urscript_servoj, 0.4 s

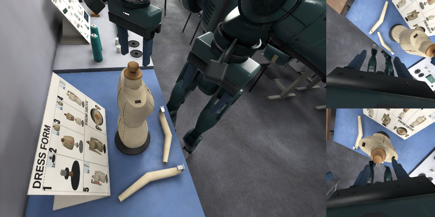R joints 104 12 -85 75 -76 100 -132, 487 -10 457, -2 3 -100, 28 -96 -3, 62. L joints 101 45 -79 101 -75 104 -115, 440 186 457, -2 -8 -100, 11 -99 7, 78. Torso joints 471. Base. Camera 691 291 704, -48 -39 -78, -76 63 16
servoj([1.8213, 0.2050, -1.4889, 1.3008, -1.3338, 1.7461, -2.2972]) # right
rq_move(111) # right
servoj([1.7596, 0.7867, -1.3765, 1.7610, -1.3102, 1.8110, -2.0011]) # left
rq_move(75) # left
set_torso([0.471])
set_base([0.000, 0.000, 0.0000])

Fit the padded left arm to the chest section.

servoj([1.7896, 0.4028, -1.4378, 1.5401, -1.2272, 1.7304, -2.0624]) # right
servoj([1.6476, 0.9170, -1.3587, 1.8297, -1.2797, 1.6638, -1.8824]) # left
rq_move(123) # left
set_base([0.000, 0.000, -0.0001])
